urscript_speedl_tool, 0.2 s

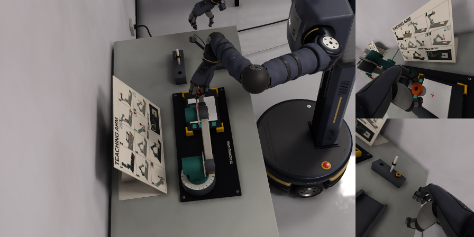R -58 1494 1573, 0 100 -1, -100 0 -7, 52, tips 15 13 124, 21 80 126, 4 80 125, -12 81 122, -28 82 109. L -78 1453 1159, 0 100 -1, 62 1 79, 41, tips 14 -19 124, 24 -75 126, 7 -75 125, -10 -40 66, -22 -39 59. Base. Camera 1625, -9 81 57, 99 12 0

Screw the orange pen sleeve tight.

speedl(in_tool([0.000, 0.000, 0.000, 0.00, 0.00, 0.00]), a=5) # right
rq_move(118) # right
set_thumb([0.000, 0.000, 0.000]) # right
set_index([0.000, 0.000, 0.000]) # right
set_middle([0.000, 0.000, 0.000]) # right
set_ring([0.000, 0.000, 0.000]) # right
set_little([0.000, 0.000, 0.000]) # right
speedl(in_tool([0.000, -0.001, -0.002, 0.00, 0.00, 0.00]), a=5) # left
rq_move(145) # left
set_thumb([0.000, 0.000, 0.000]) # left
set_index([0.000, 0.000, 0.000]) # left
set_middle([0.000, 0.000, 0.000]) # left
set_ring([0.000, 0.000, 0.000]) # left
set_little([0.000, 0.000, 0.000]) # left
set_base([0.000, 0.000, 0.00])
